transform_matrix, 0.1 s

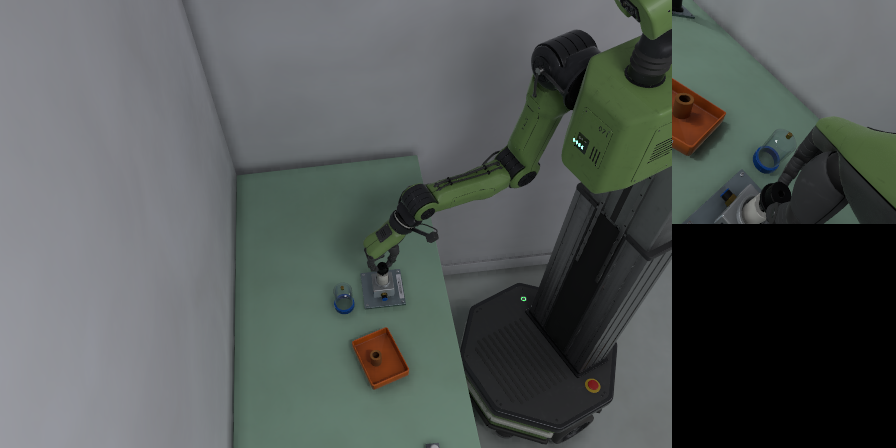R 487 -195 122, 0 0 -100, 99 -12 0, 11, tips 15 29 125, 15 63 125, 6 45 63, -10 42 56. Camera 883 552 1478, -21 -55 -81, -89 45 -7
matrix: 0.122 0.992 -0.002 0.487 0.992 -0.122 0.001 -0.195 0.000 -0.002 -1.000 0.122; gripper: 0.011; thumb: 0.015 0.029 0.125; index: 0.015 0.063 0.125; middle: 0.006 0.045 0.063; ring: -0.010 0.042 0.056

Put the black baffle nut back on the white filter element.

matrix: 0.123 0.992 -0.002 0.487 0.992 -0.123 0.002 -0.194 0.002 -0.002 -1.000 0.120; gripper: 0.000; thumb: 0.016 0.041 0.121; index: 0.017 0.050 0.122; ring: -0.010 0.042 0.057
